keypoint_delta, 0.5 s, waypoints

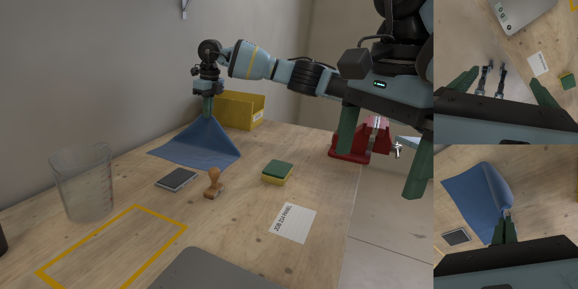R -25 284 918, -3 100 -1, 61 3 79, 3. L 213 165 327, 0 100 0, -26 0 97, 110. Camera 403, 1 40 92, 100 -2 0

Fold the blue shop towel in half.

R458522421502499502497499495 L500500500
